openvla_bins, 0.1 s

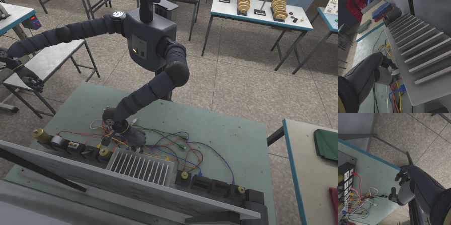R -716 -127 904, 83 56 8, -36 41 84, 10, tips 18 29 107, 18 65 108, 6 43 74, -10 41 66, -22 40 59. L -152 184 773, -9 69 72, -97 -21 8, 3, tips 13 -35 125, 19 -61 127, 7 -46 63, -10 -43 56, -22 -42 51. Base. Camera 862, 5 -57 -82

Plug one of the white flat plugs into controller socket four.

128 128 128 128 128 128 28 128 128 128 128 128 128 128 128 128 128 128 128 128 128 128 128 128 128 128 128 128 0 128 128 128 128 128 128 128 128 128 128 128 128 128 128 128 128 128 128
